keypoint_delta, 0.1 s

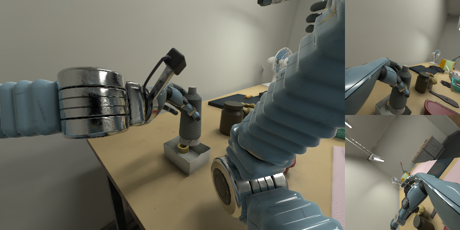R 214 -87 299, -35 -5 94, 93 4 35, 108, tips 16 23 126, 25 155 127, 7 155 127, -11 156 122, -28 156 103. L 50 119 345, 78 60 19, 10 17 -98, 45, tips 16 -59 127, 24 -120 127, 6 -121 127, -11 -118 122, -28 -119 106. Camera 285, 0 36 93, 100 0 0

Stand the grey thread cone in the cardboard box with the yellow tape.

R500500500 L500519499501496515504501486t500496500i500505500m500503500r500501500l500500500
